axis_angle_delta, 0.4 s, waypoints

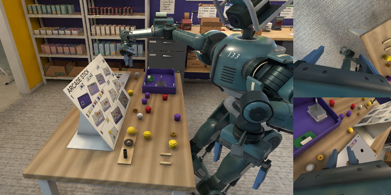R 454 -493 127, 0 67 -74, 72 51 47, 30. L 308 409 119, 0 0 -100, 42 -91 0, 110. Base. Camera 646 730 572, -21 -85 -49, -97 25 0

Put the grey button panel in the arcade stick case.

right position: 4.0 0.7 -1.9; rotation: -0.50 0.32 -0.80 27.1
left position: 0.0 0.0 0.0
